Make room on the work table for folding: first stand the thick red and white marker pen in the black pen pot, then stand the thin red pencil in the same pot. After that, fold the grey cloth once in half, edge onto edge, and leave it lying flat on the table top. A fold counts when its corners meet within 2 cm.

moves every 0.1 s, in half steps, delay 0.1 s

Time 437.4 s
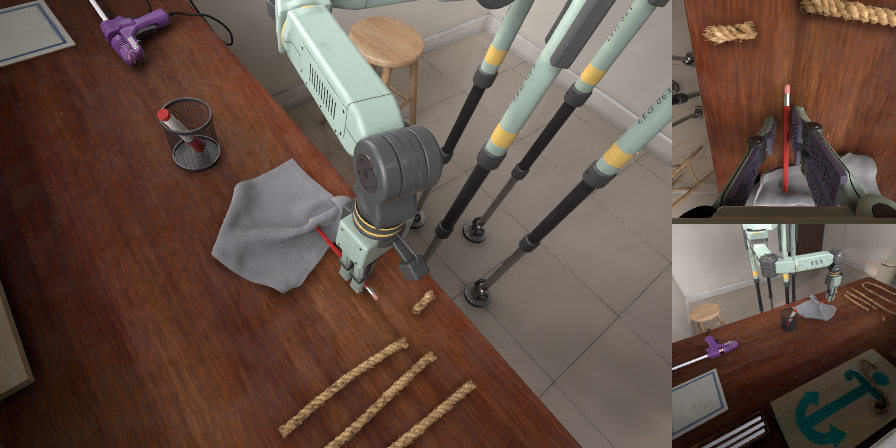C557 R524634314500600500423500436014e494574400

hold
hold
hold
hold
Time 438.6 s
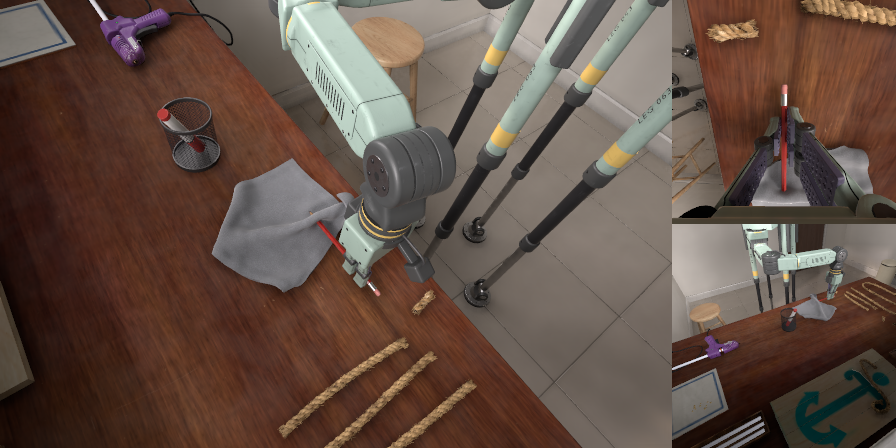C557 R524631314495600506423500436006e496571396

R500484500509500507500
R500486502509500507500
R498486502509500507500
R498486502509500507500
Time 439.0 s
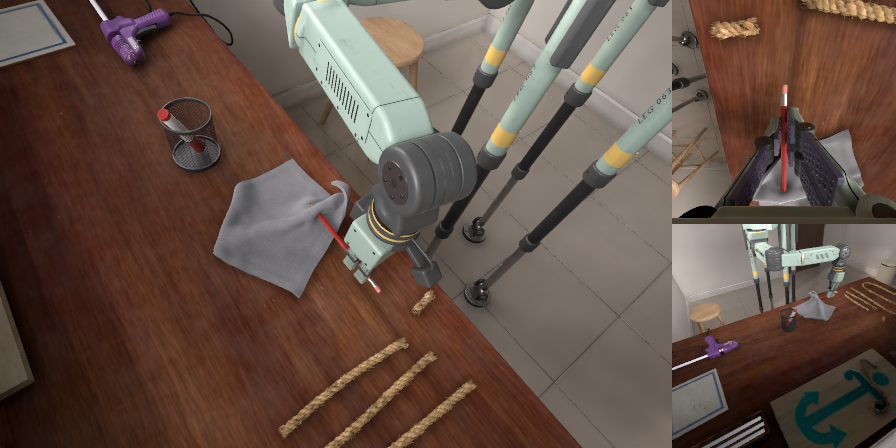C557 R523628314490599513423500436006e499567392

R500486500509500507500e515472480
R500486500509500507500e517464482
R500486500507500505500
R500490500506500503500e509482491
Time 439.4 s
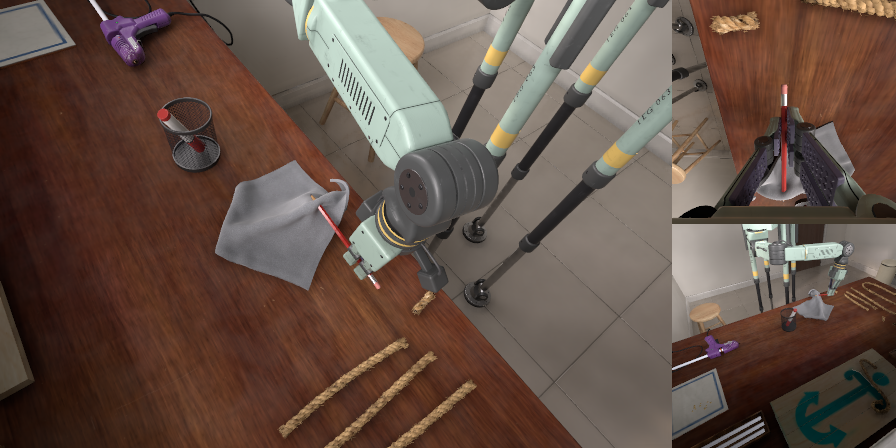C557 R523625315485597519423500436006e502562388

R500494500504500503500
hold
R500500500
hold
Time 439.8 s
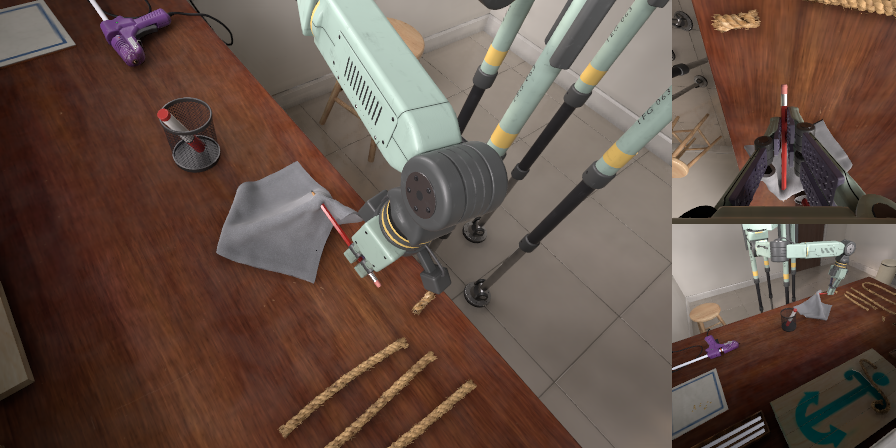C557 R523624315484597520423501436006e503560387

hold
hold
hold
hold
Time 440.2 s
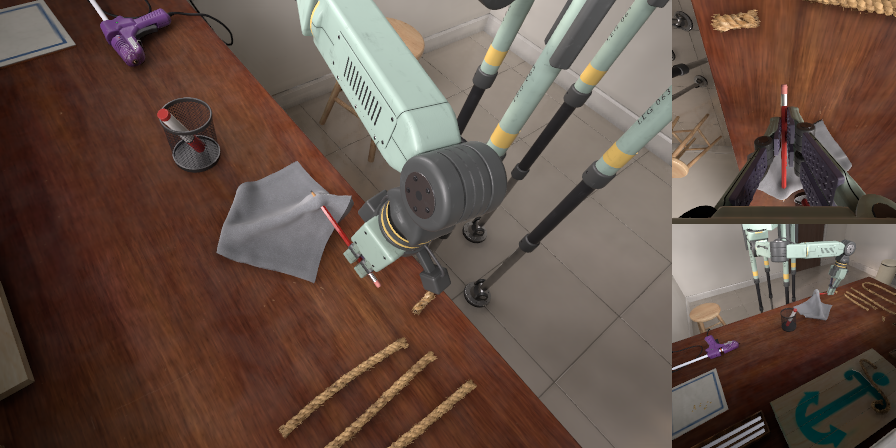C557 R523624314484597520423501436006e503560387

hold
hold
R500498500497498504500
R500496500493498507500
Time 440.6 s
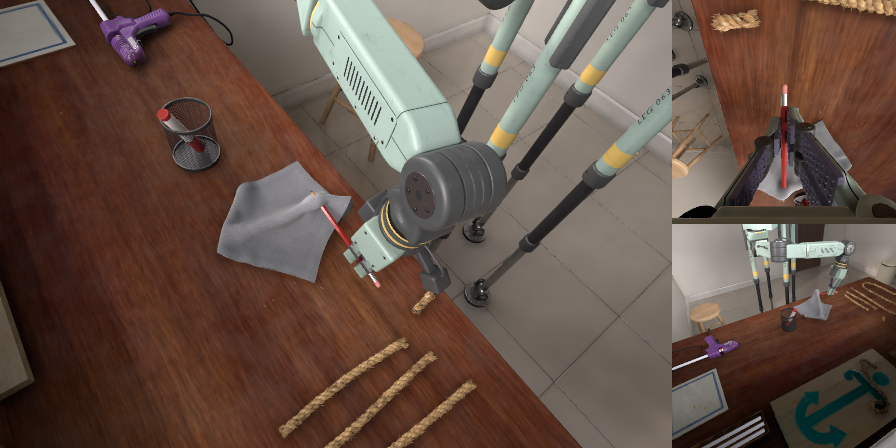C557 R523624314483597520424499436006e503560387

R502494502490496513500
R502494502487494516500
R502492502483494520500
R502492502480492521500
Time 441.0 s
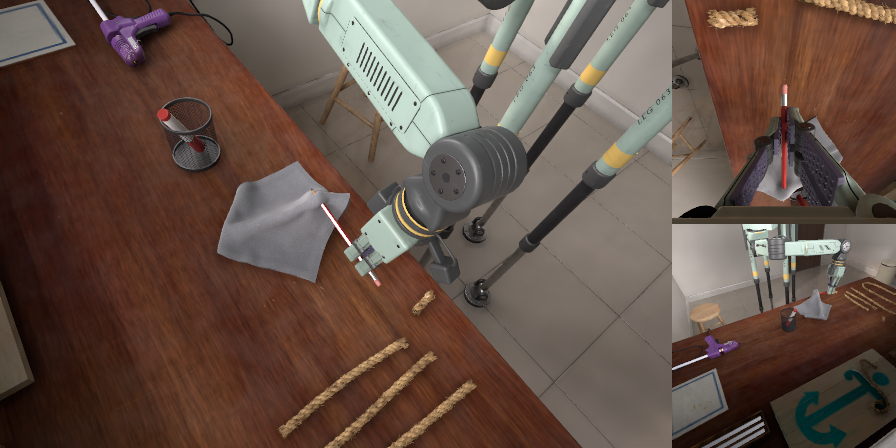C557 R524623315471595509427484434006e502556390

R502492502480492523500
R504492501482492524500
R502492502482492524500
R502494502480492523500
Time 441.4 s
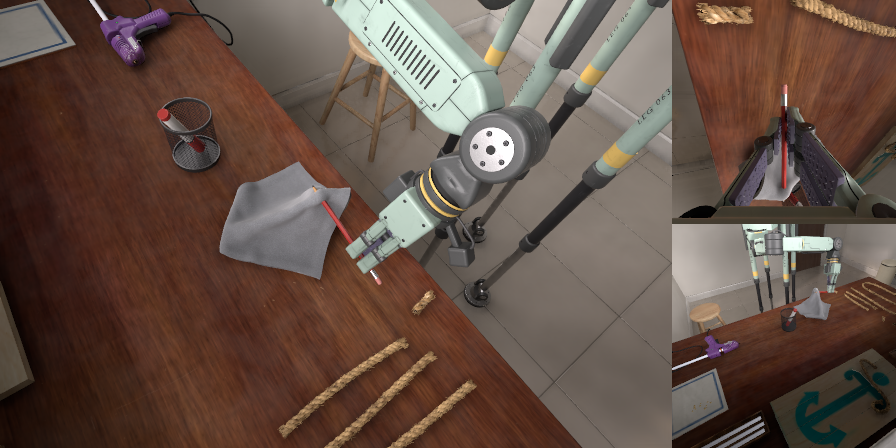C557 R524621315455589493436462433006e502551393

R502494502480492523500
R502494502480492523500
R502496502480492523500
R502496502482492524500
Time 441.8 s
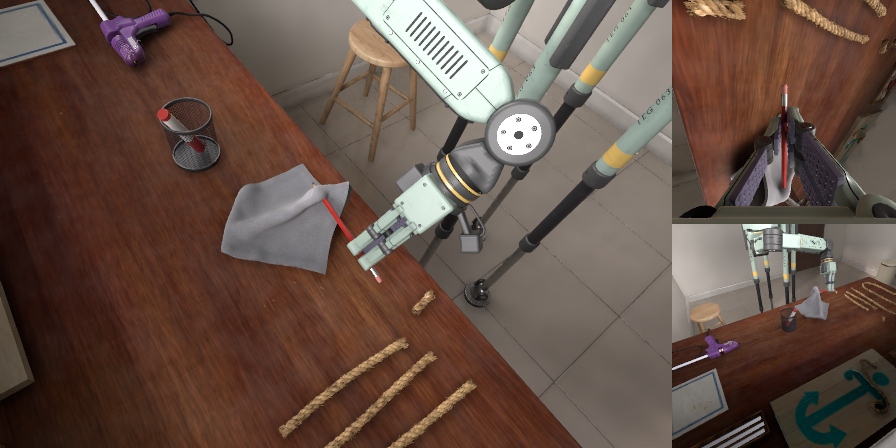C557 R524620316441577477449442437006e502547394

R502498500482492524500
R500498500480492523500
R500496502480492523500
R502496502480492523500
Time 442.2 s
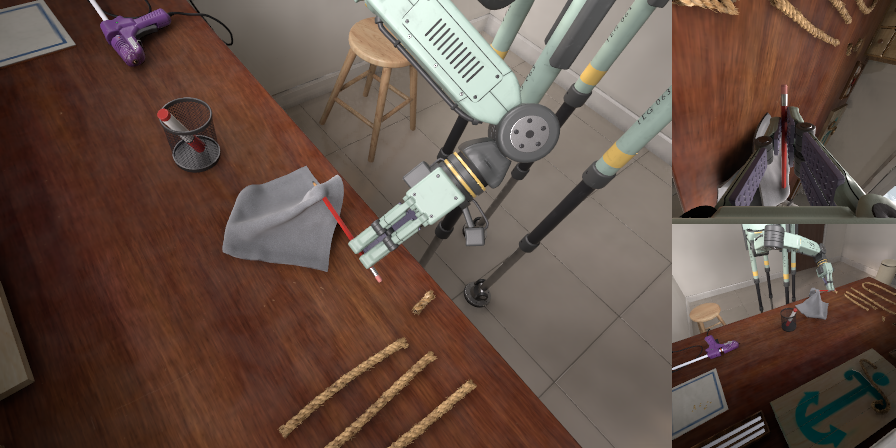C557 R524619316430561463464425444006e504545392

R502498500480492523500
R502498502482492524500
R502496502482492522500
R502496500485494518500
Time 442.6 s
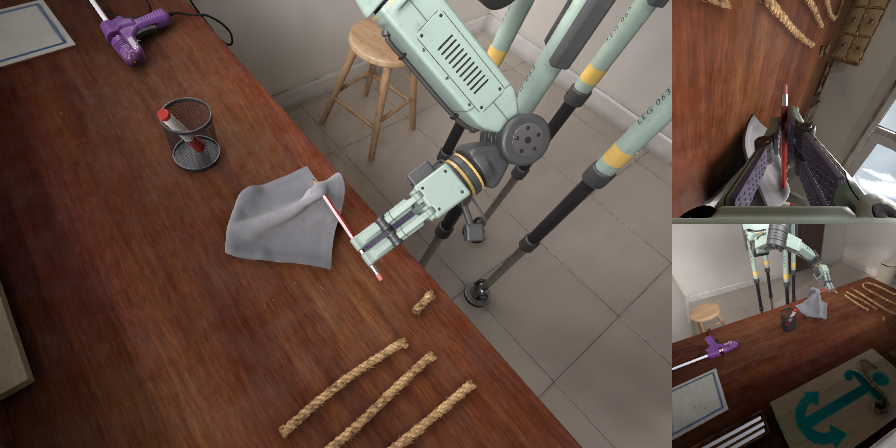C557 R525619317424543451481413454006e506546389

R500498500490496515500
R500500502493498509500
R500500502495498505500
hold
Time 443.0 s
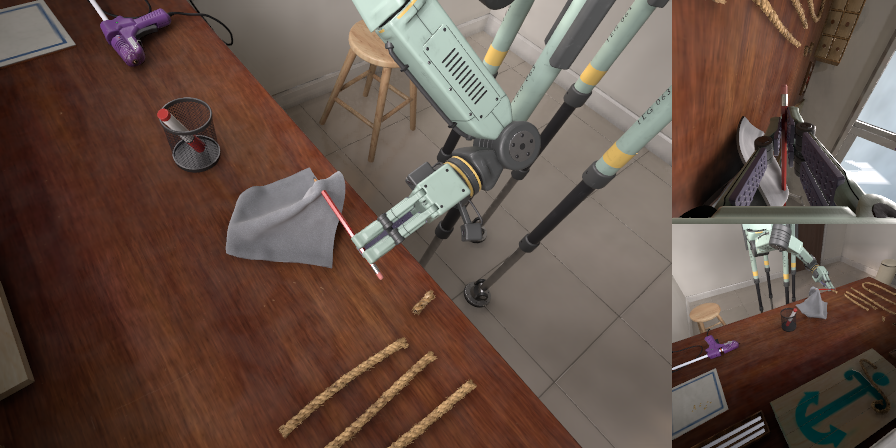C557 R525618317422533446489409460006e508547386

hold
hold
R500500498503502496500
R500500498507502493500
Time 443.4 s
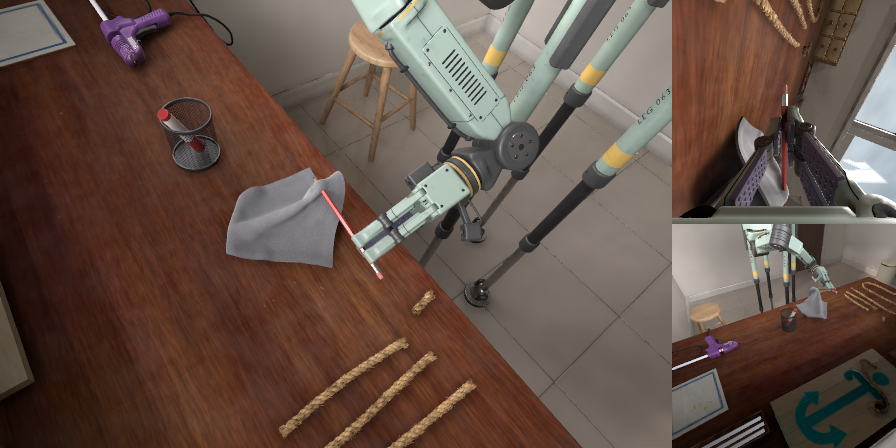C557 R525618317422534447488410459006e508546386

R500498498510504489500
R498498500512506486500
R496498499515506482500
R498498498518506478500
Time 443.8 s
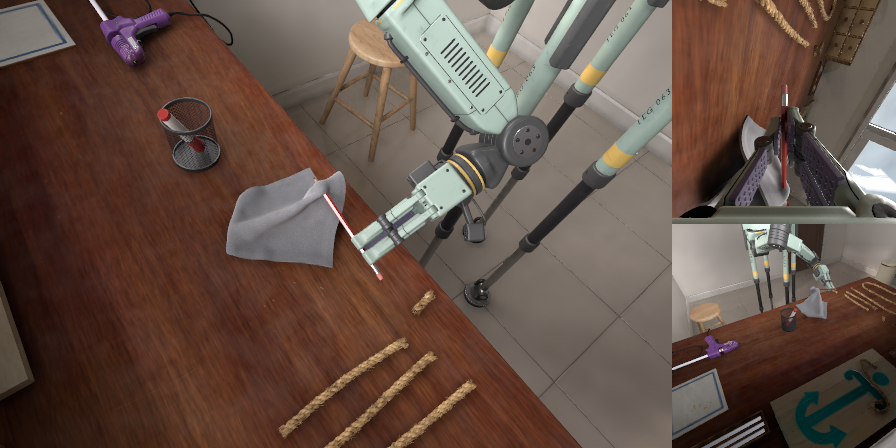C557 R525618316425547453477415452006e506545390

R498498498520508479500
R498498498517508480500
R498498498518508478500
R498498500518508478500
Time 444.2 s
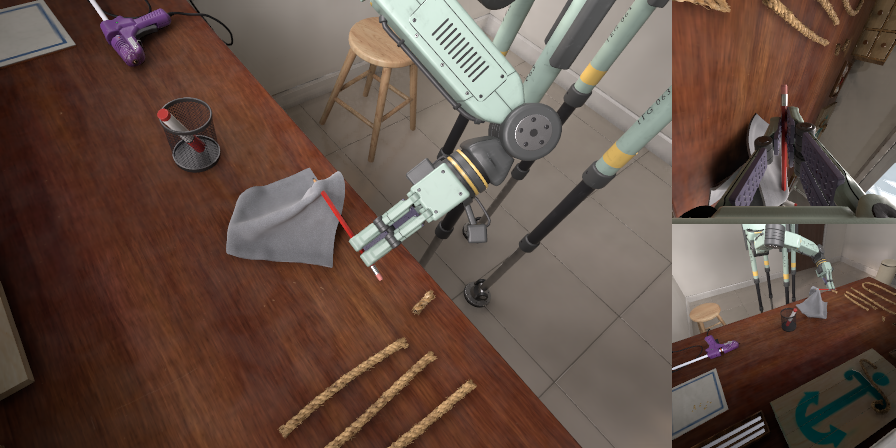C557 R524618316431564466462428443006e504544393

R500496498518506478500
R498498498518506478500
R498498498518508478500
R498498498520508479500
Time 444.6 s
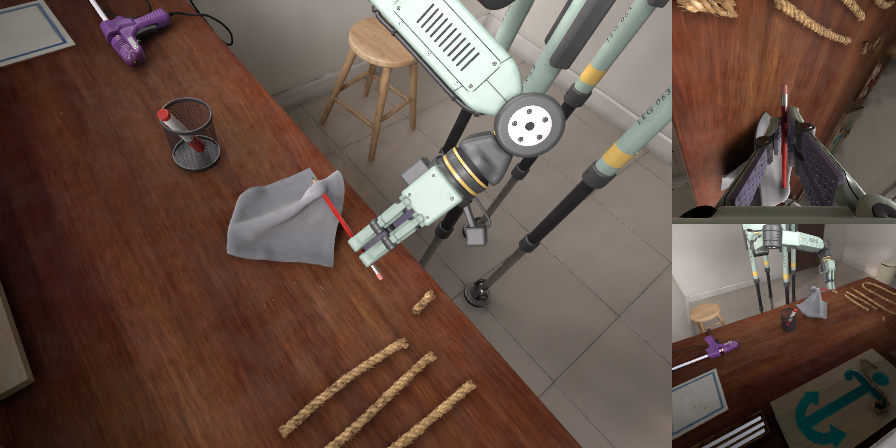C557 R524617315442578479448443436006e503545395

R498498498520508479500
R498498498518508478500
R498500500518508478500
R498500498518506478500
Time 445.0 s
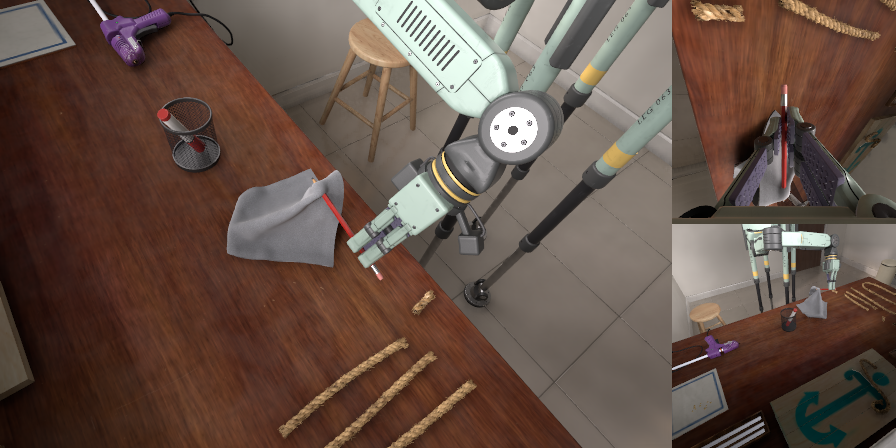C557 R524617315455589493436462433006e502548394

R498498498518506478500
R498500498517508480500
R498500500517508480500
R498500500518508478500
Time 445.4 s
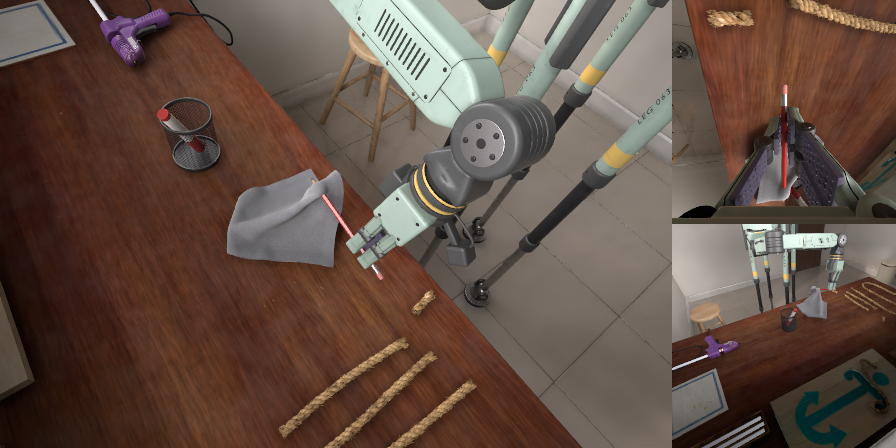C557 R523617315469595508428482433006e503551391

R496500497517506480500
R496500497515506484500
R498500500510504489500
R500500500507502493500
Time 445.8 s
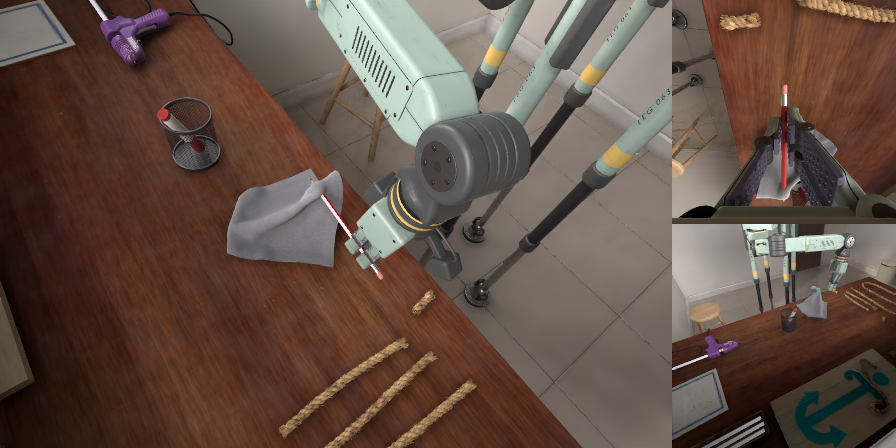C557 R523617314482597519424499435006e504555388

hold
hold
hold
R500502500
R500504500498502500500
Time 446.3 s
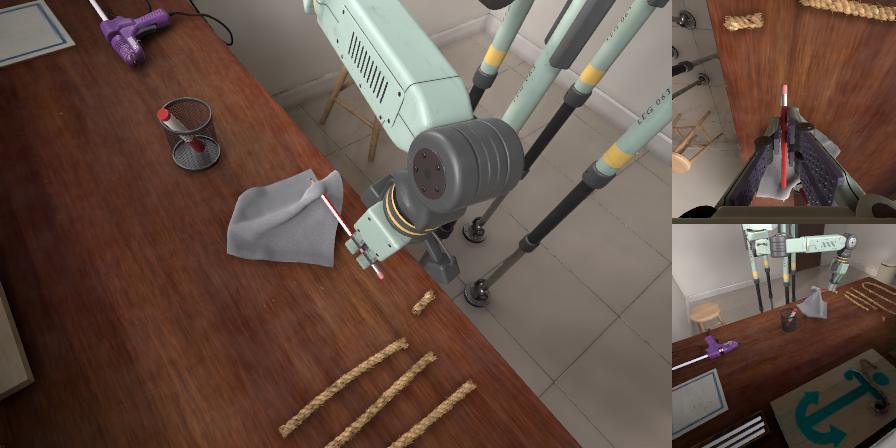C557 R523617314484596521424501436006e504555387

R502508502498502498500
R501512504498500498500
R504514503496500497500
R504516503496500497500
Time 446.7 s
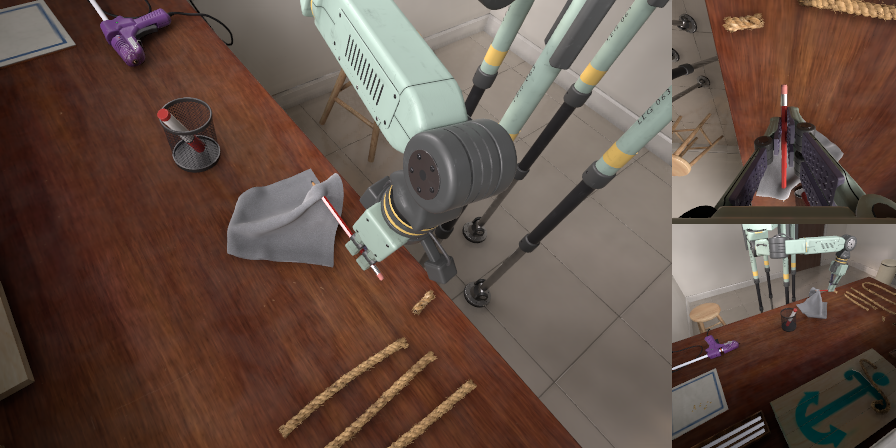C557 R523619315485597519423501436006e503556389

R504516503496500497500
R504518503496500497500
R503518505496500497500
R503516505496500497500
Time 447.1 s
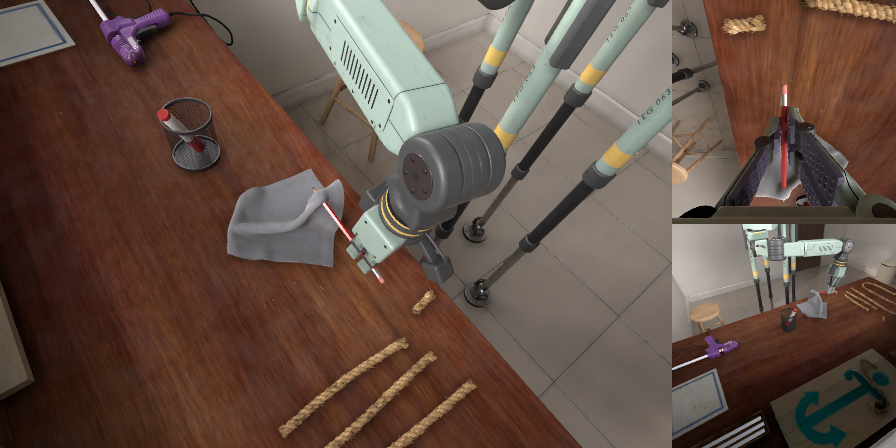C557 R524623316487598516423501436006e501558390

R504516503496500497500
R506516503496500497500
R503518505496500497500
R501516504494500497500
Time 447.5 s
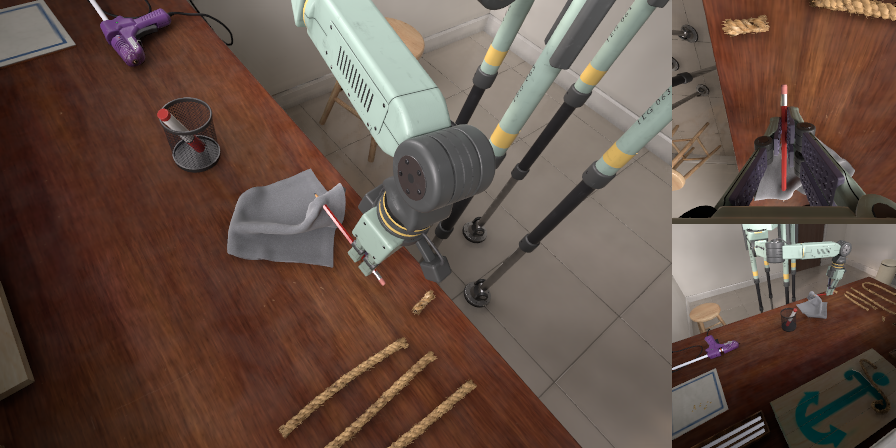C557 R525627316489598514423500436006e500560392

R504516503495500495500
R506516503495500495500
R503518505497500495500
R503518505497500495500
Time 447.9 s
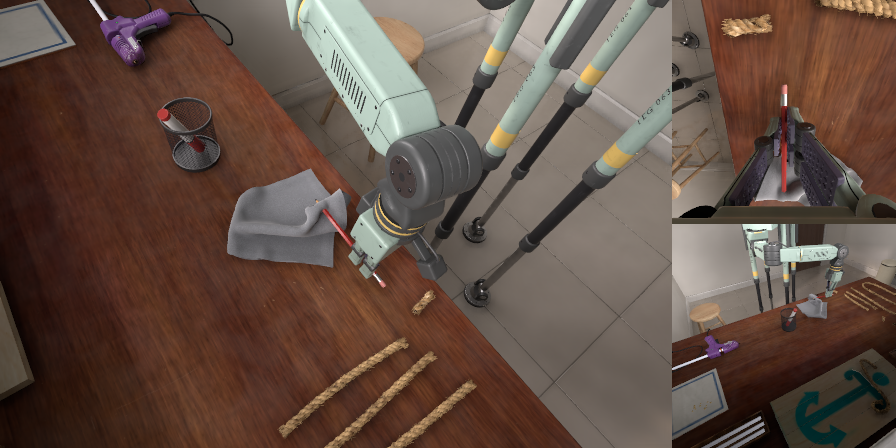C557 R526630317492599510423500436006e498563395

R504516503496500497500
R502512500496500497500
R502508500496500497500
R502506502
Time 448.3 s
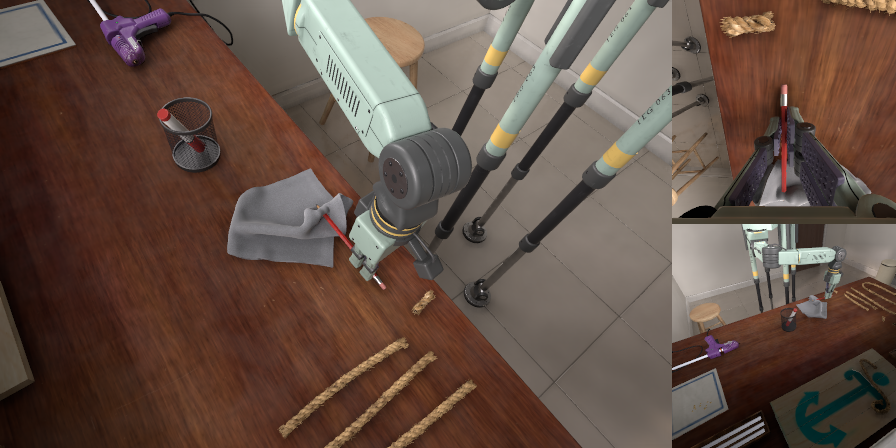C557 R526633317494600507423500436006e497565397

R502504502
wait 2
R500502498
R501502496500502500500
R503502492500504500500
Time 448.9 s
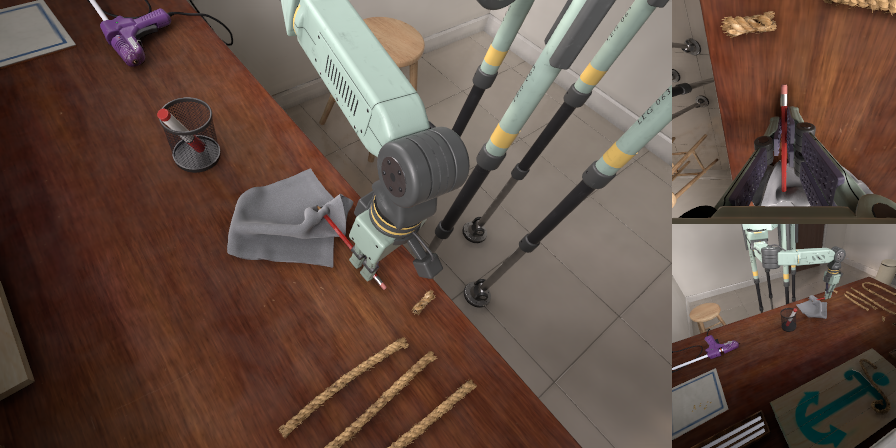C557 R527634317494600507423500436006e496565397

R504502490500504500500
R504502488500506500500
R504502488500506500500
R504502486500506500500
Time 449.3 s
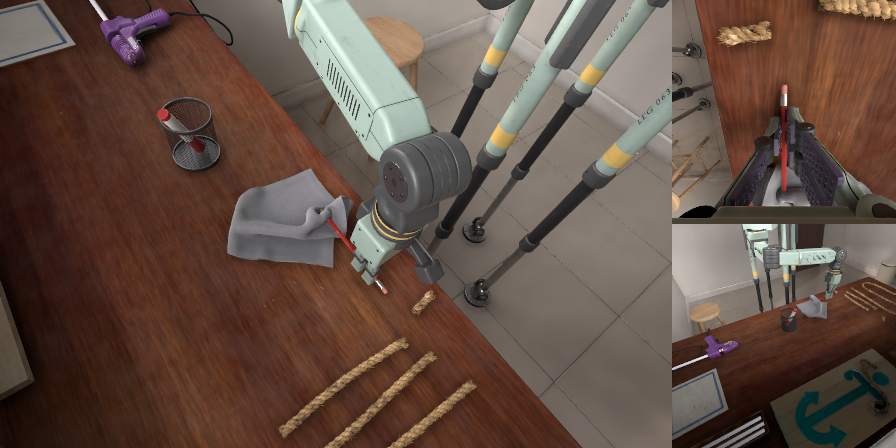C557 R527634315495600507421500439006e497565395

R504502486500506500500
R504502486500506500500
R504502486500506500500
R504502486500506500500
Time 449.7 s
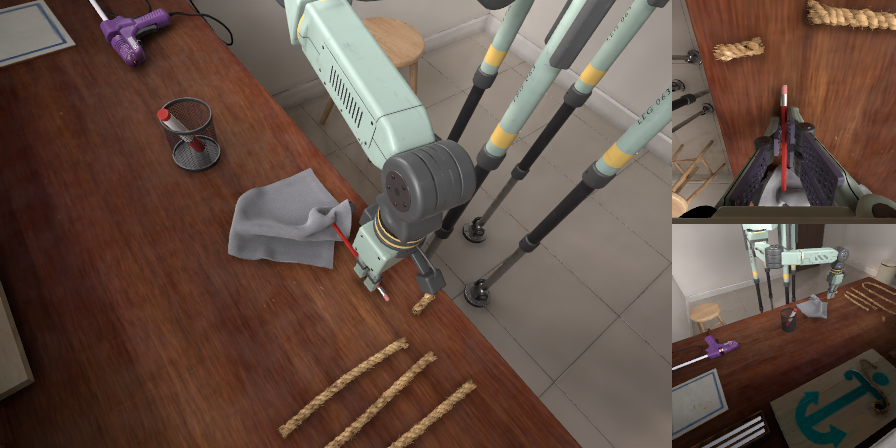C557 R528634313496600507418501443006e499566392

R504502486500506500500
R504502486500506502500
R504502488500504502500
R503502492500502500500
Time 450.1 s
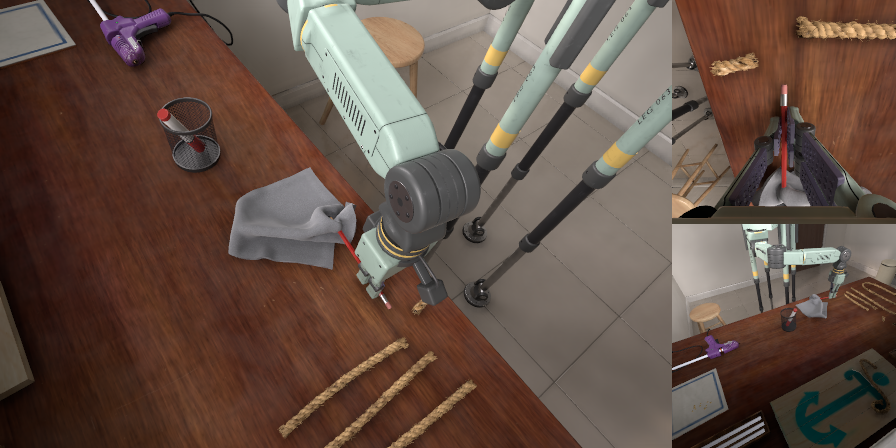C557 R529634310496600507416500446006e500566390

R501502494500502500500
R501502496500502500500
hold
hold
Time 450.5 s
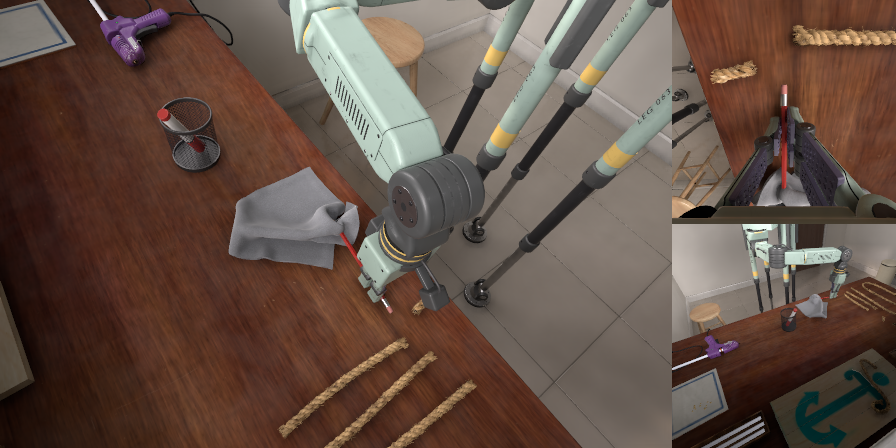C557 R530634309496600507415501447006e501566389

R500500500502500502500
R500496502506502503500
R499494504507502505500
R499492504509502505500
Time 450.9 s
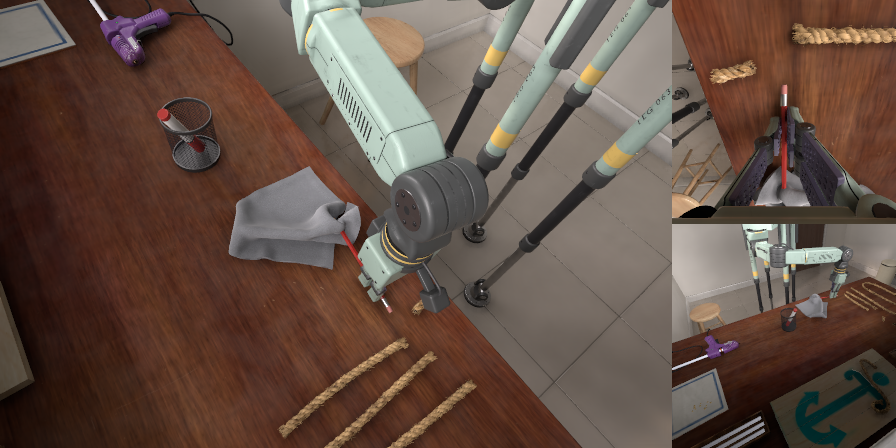C557 R529633309494599511415500448006e502565388

R499492506513502508500
R499494506513502508500
R501494508513502508500
R498494510513502508500
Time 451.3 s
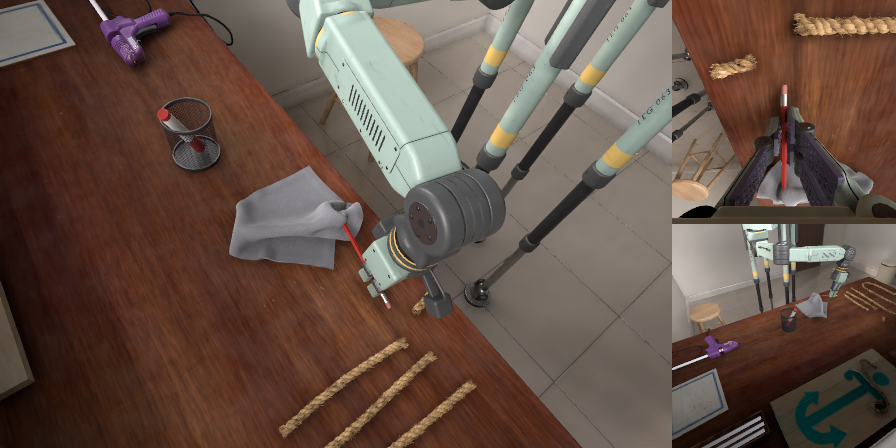C557 R529631311489597520414500449006e505563383

R498498510509502505500
R496500510504504503500
R496502512
R494502513496502497500
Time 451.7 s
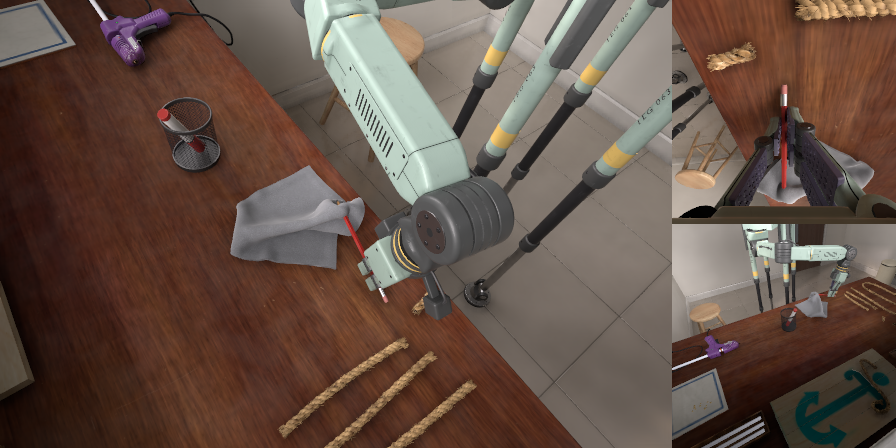C557 R529631313487596524413500451006e505562383

R492502515494502497500
R492502515492504497500
R492504515493504495500
R492504515493502495500
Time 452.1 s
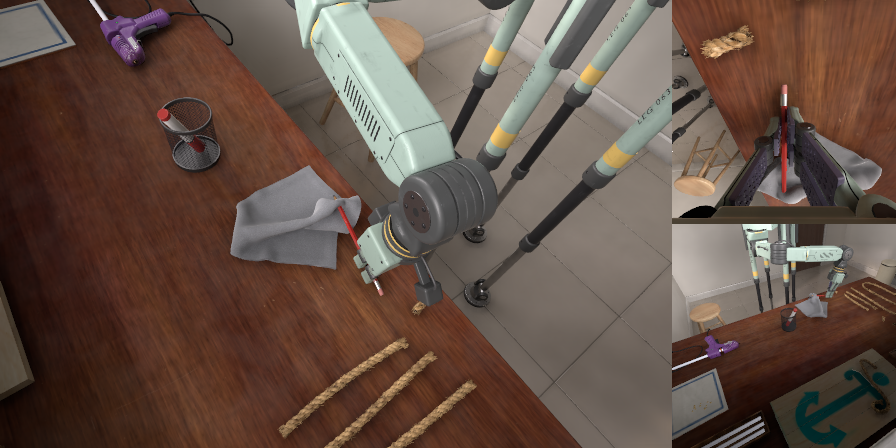C557 R527632316490598519412500453006e501563389

R492506513491502495500
R494506513489502494500
R492504511487502492500
R493504509489502494500
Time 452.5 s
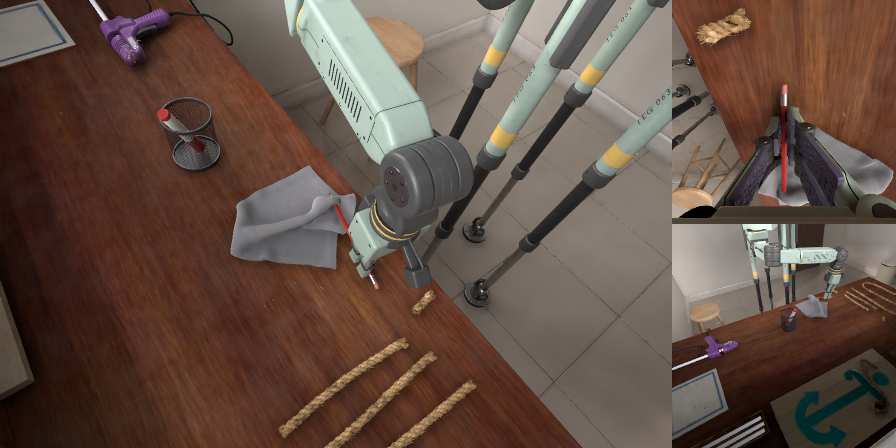C557 R525633319494599511411500454006e497564396

R495504507493502495500
R499502504494500497500
hold
hold
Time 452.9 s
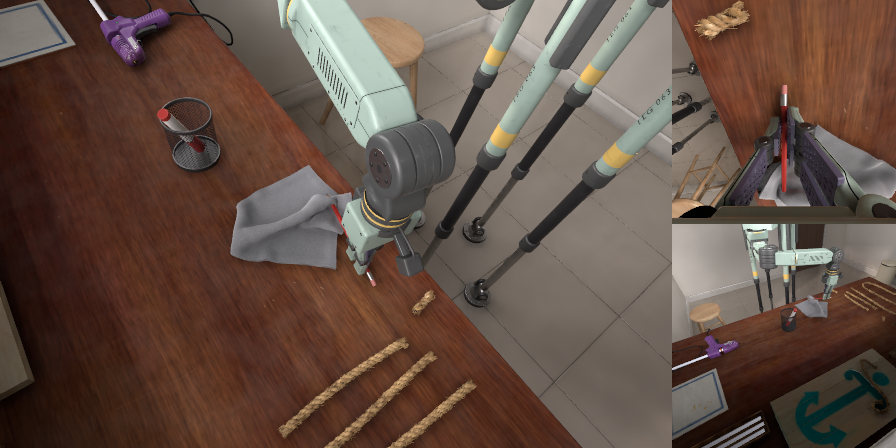C557 R525633320497600507411500455006e495565400

R500502500
hold
hold
hold
R500500500500500500514
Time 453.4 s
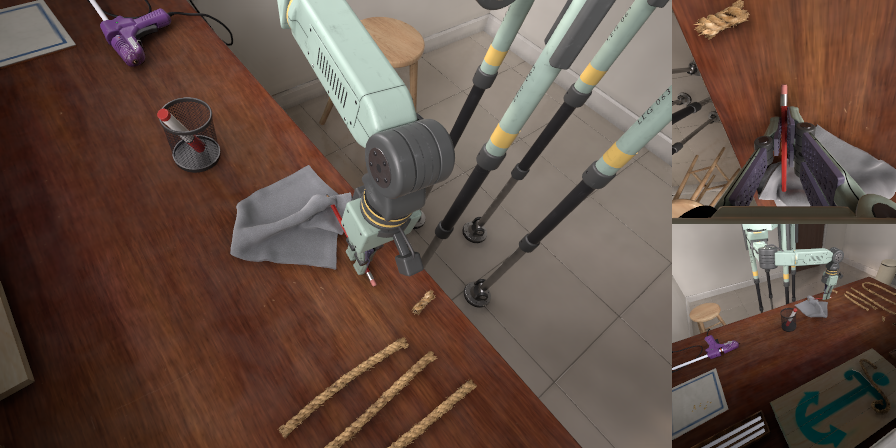C557 R525634320496600507411500455006e495565400

R500500500500500500509
hold
hold
R500498500498500500508
